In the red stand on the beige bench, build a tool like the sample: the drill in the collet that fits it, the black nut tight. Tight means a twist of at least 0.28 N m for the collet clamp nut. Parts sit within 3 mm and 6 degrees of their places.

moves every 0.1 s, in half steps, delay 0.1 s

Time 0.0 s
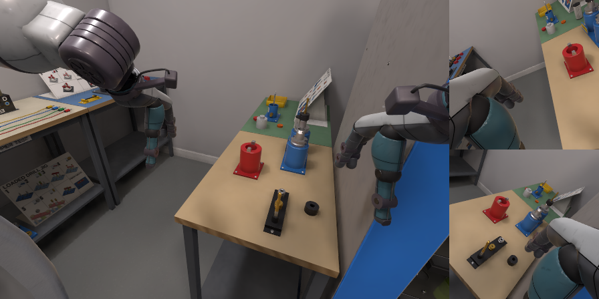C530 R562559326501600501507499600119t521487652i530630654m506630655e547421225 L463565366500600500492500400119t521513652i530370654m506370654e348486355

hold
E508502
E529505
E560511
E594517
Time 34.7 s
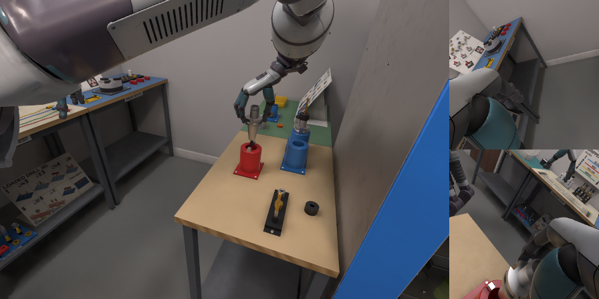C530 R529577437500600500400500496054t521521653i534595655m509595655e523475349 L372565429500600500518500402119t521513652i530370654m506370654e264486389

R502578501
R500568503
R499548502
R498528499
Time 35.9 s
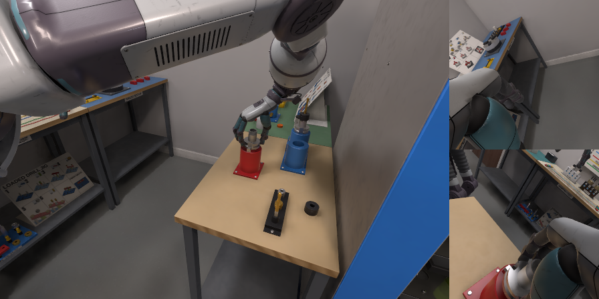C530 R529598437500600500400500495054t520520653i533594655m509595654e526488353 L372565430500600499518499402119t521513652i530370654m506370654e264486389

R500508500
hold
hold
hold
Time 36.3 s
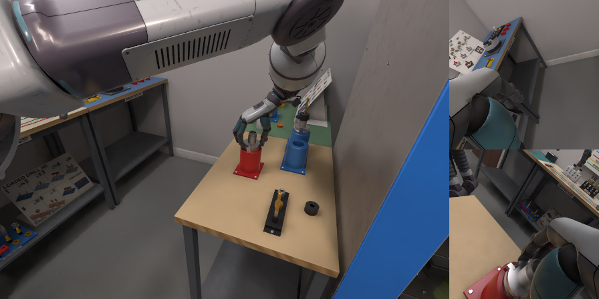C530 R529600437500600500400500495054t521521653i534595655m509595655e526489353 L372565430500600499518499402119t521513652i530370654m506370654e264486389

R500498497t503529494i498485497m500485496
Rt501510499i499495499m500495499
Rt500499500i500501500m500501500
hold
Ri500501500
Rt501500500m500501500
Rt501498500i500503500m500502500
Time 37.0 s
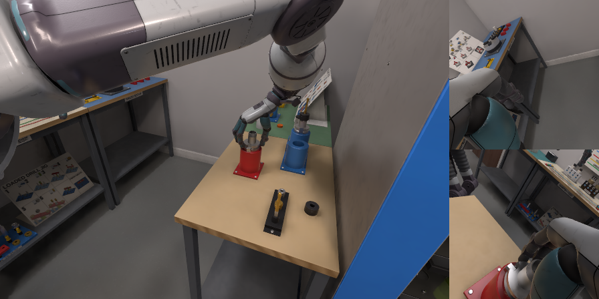C530 R529600437500600500400500495058t520518654i534597655m509597655e526489353 L372565429500600499518500402119t521513652i530370654m506370654e264486389

Rt501493500i500506500m500506500
Rt501491500i500508500m500509500
Ri500508500m500509500
Ri500504500m500505500
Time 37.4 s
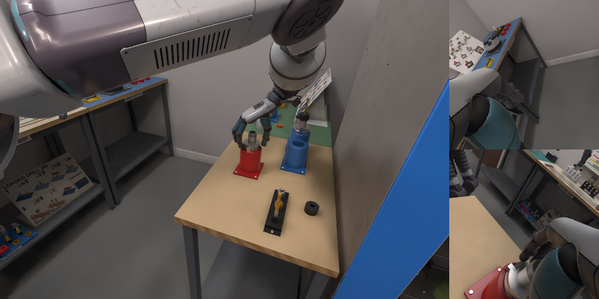C530 R529600437500600500400500495073t521511654i534604655m509605655e526489353 L372565429500600500518500402119t521513652i530370654m506370654e264486389

Rt500499500m500501500
R500496500
R502474501
R502446501
R499420502
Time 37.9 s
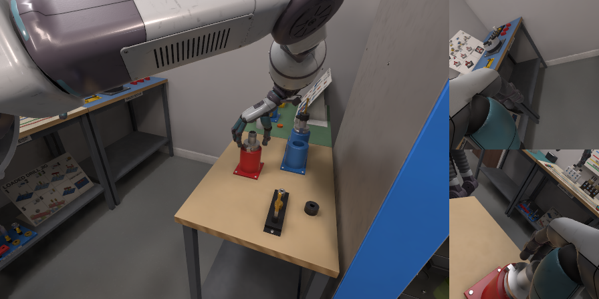C530 R529598437500600500400500495078t521509654i534607655m509607655e526488353 L372565429500600499518499402119t521513652i530370654m506370654e264486389

R499410494
R514424470
R532452441e499454453
R544484420e503462448
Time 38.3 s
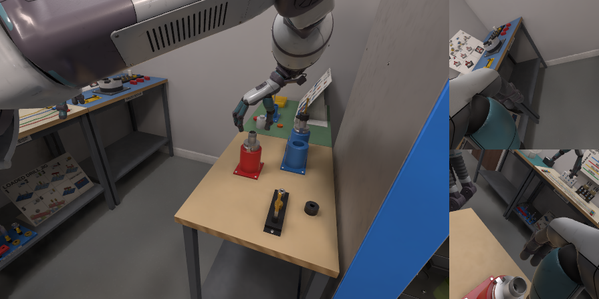C530 R530581435500600500400500495078t521509654i534607655m509607655e525478347 L372565429500600499518499402119t521513652i530370654m506370654e264486389

R547506412
R545526415
R542542418
R540554424
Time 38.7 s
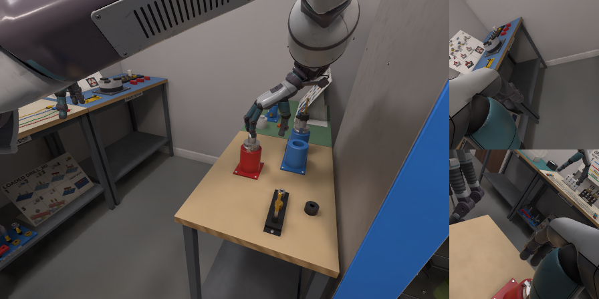C530 R540581417500600501400500496078t521509654i534607655m509607655e526472337 L372565429500600500518500402119t521513652i530370654m506370654e264486389

R536562429
R534568432
R533568437
R527560447
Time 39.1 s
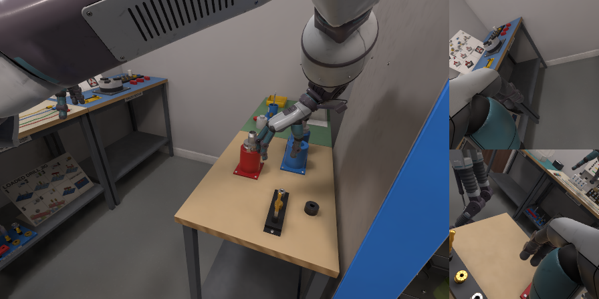C530 R548594402500600500400500495078t521509654i534607655m509607655e528474332 L372565429500600500518500402119t521513652i530370654m506370654e264486389

R520544462
R511524480
R503506493
hold
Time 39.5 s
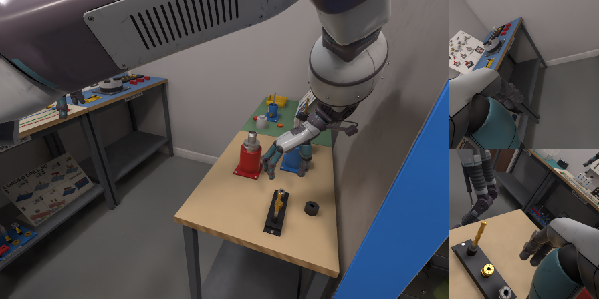C530 R552604393500600500400500495078t521509654i534607655m509607655e530478331 L372565429500600500518500402119t521513652i530370654m506370654e264486389

hold
hold
hold
R502502501
R503504502
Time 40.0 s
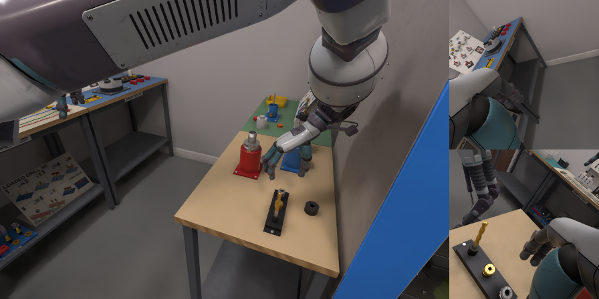C530 R552604393500600500400500495078t521509654i534607655m509607655e530478331 L372565429500600500518500402119t521513652i530370654m506370654e264486389

hold
hold
hold
R498528499t500503500i500498500m500496500
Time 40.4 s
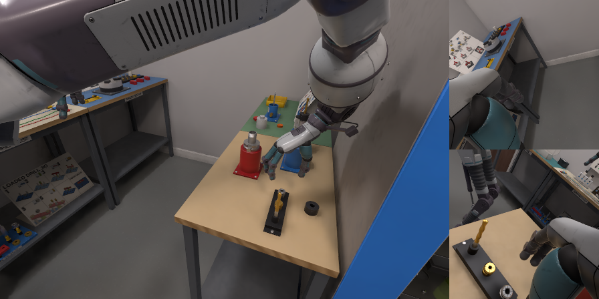C530 R553604393500600500400500495078t521509654i534607655m509607655e530479331 L372565429500600500518500402119t521513652i530370654m506370654e264486389

R497560500t500506500i500494500m500493500
R497576500t500509500i500491500m500490500
R499570502t500510500i500490500m500490500
R499552502t500510500i500489500m500494500
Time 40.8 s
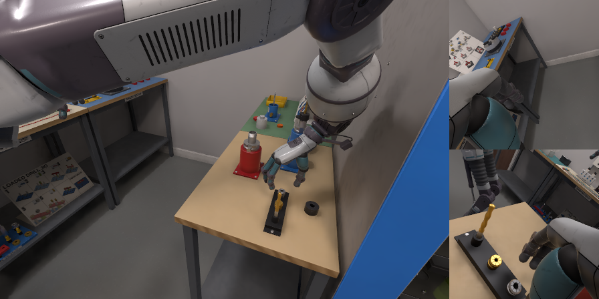C530 R552616393500600499400500495063t521516654i534599655m509599655e532486332 L372565429500600500518500402119t521513652i530370654m506370654e264486389

R498534499t500508500i500495500m500494500
R498516499t500502500i500496500
Rt500498500m501499500
Rt500505499i500496499m500497499
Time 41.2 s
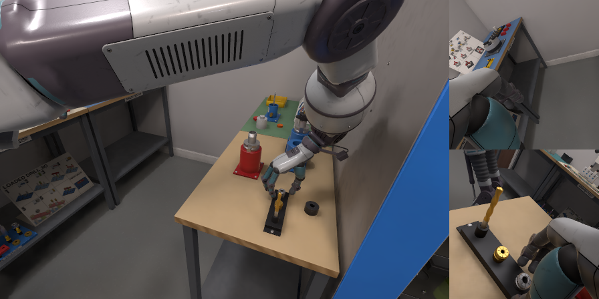C530 R552623393500600500400500495047t522524654i534591655m509591655e534493333 L372565429500600500518500402119t521513652i530370654m506370654e264486389

Rt500501500i500500499m500499500
Rt500501500i500498500m500498500
Rt500503500i500496500m500495500
Rt500505500
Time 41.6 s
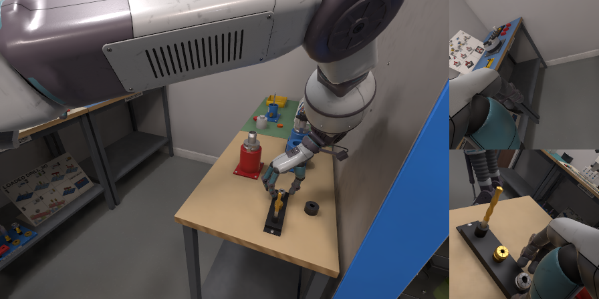C530 R552623393500600500400500495044t521525653i534589654m509590655e534493333 L372565429500600500518500402119t521513652i530370654m506370654e264486389

Rt500505500i500495500m500495500
Rt500505500i500496500m500495500
Rt500505500i500496500m500495500
Rt500505500i500496500m500495500
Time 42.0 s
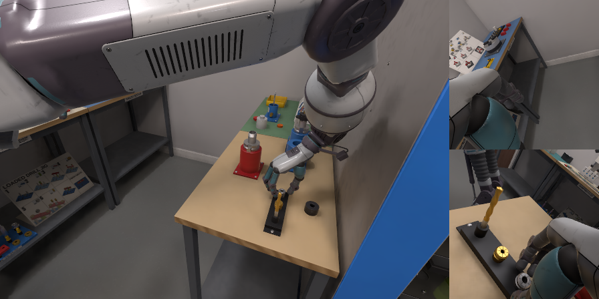C530 R552623393500600500400500495031t522531653i534583654m509582655e534492333 L372565429500600500518500402119t521513652i530370654m506370654e264486389

Rt500505500i500496500m500495500
Rt500505500i500496500m500495500
Rt500505500i500496500m500495500
Rt499505500i500496500m500498500
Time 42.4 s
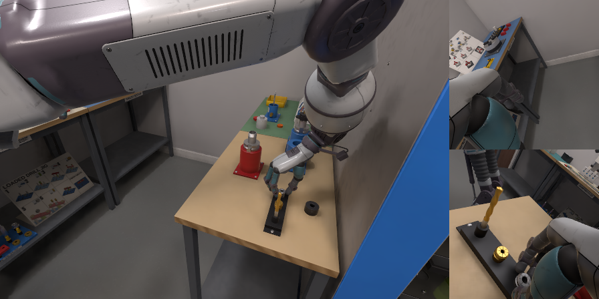C530 R552622393500600500400500495020t522537654i534578654m509577655e534492333 L372565429500600500518500402119t521513652i530370654m506370654e264486389

Rt499500499i500495500m500500499
Rt500505499i500499500m500497499
Rt501510497i499498499m500494498
Rt501512497i499497498
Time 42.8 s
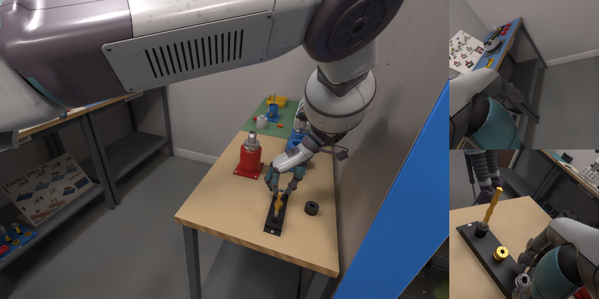C530 R552622393500600500400500495018t521538653i534576655m509576655e534492333 L372565429500600500518500402119t521513652i530370654m506370654e264486389

hold
Ri499495499m500493498
hold
R500494500t501511497
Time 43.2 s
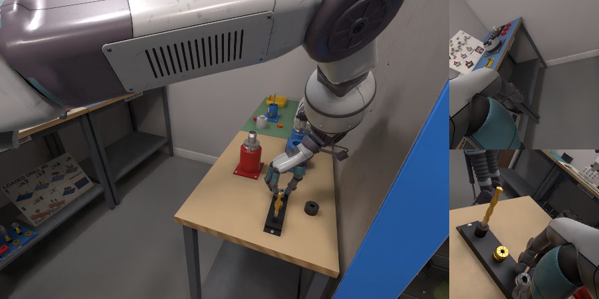C530 R552622393500600500400500495016t522539653i534576655m509576655e534493333 L372565429500600500518500402119t521513652i530370654m506370654e264486389

R500470500m499493497
R499442504500498500500t501512497i499495498
R492418517500490500500t501513497
R482408532500482500500i499494498m500492497
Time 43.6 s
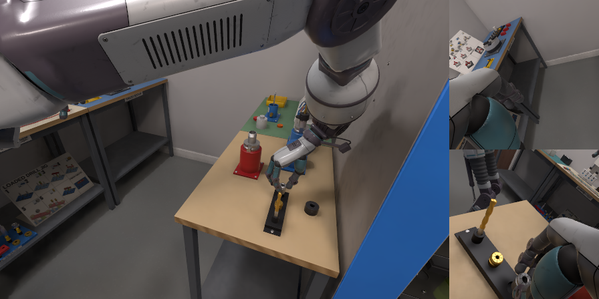C530 R552614394500600500400500494016t522539653i533575654m509575655e532488333 L372565429500600500518500402119t521513652i530370654m506370654e264486389

R477404545500474500500t501515496
R473408556500470500500
R470412563499468502500
R466416568499466502500m499492496
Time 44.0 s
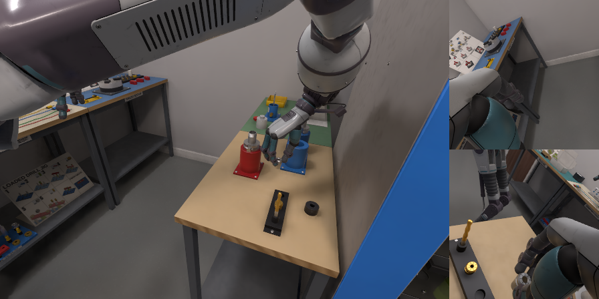C530 R546594404501600500403501475016t522539653i534575654m509575655e529478334 L372565429500600499518500402119t521513652i530370654m506370654e264486389

R463426575500464500500
R458440582500466500500
R460460578500470500500e497534546
R464476571500474500500
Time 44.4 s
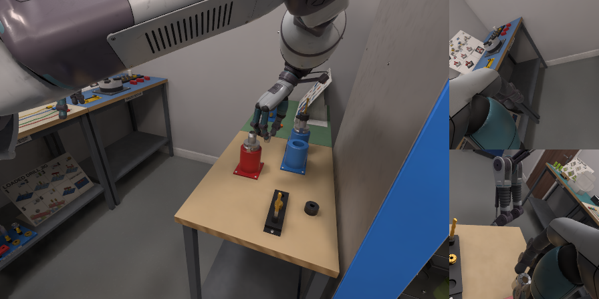C530 R538579420500600500413500451016t522539653i534575654m508575655e527479342 L372565429500600500518500402119t521513652i530370654m506370654e264486389

R469484565500478500500
R470488563500480500500
R469496557500482500500
R478500537502488501500
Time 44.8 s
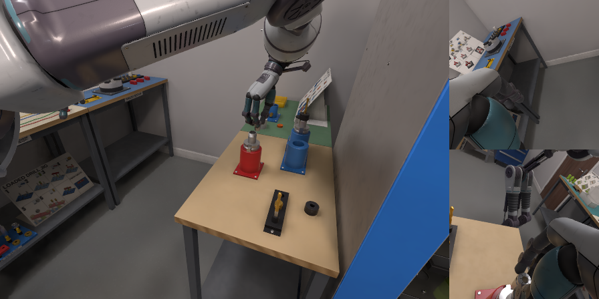C530 R531576434500600499422500437016t522539653i534575654m508575655e523482355 L372565429500600500518500402119t521513652i530370654m506370654e264486389

hold
hold
hold
hold
